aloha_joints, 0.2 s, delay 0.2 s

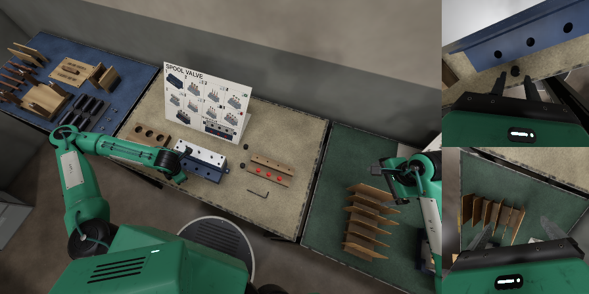R joints 88 79 -71 102 -87 106 91, 501 -517 233, 0 0 -100, 92 39 0, 110. L joints 81 54 -96 139 77 -85 51, 365 191 52, 0 0 -100, -58 -81 0, 40. Torso joints 594. Base. Camera 209 -113 942, 36 18 -92, 31 -95 -7
[1.414, 0.934, -1.668, 2.432, 1.338, -1.492, 0.887, 0.36, 1.533, 1.380, -1.242, 1.784, -1.517, 1.856, 1.584, 1.00, 0.594, 0.000, 0.000, 0.000]

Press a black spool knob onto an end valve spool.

[1.358, 0.927, -1.702, 2.404, 1.258, -1.461, 0.878, 0.36, 1.532, 1.380, -1.242, 1.782, -1.517, 1.856, 1.583, 1.00, 0.594, 0.000, 0.000, 0.000]
